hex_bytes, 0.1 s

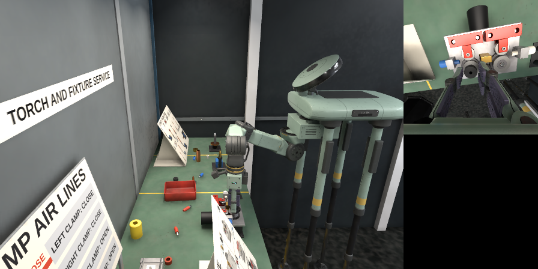R 116 609 855, 0 100 0, 16 0 99, 32. Base. Camera 730, 0 35 94, 100 1 0

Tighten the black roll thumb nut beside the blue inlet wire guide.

8008008007FD803567BC1800800800
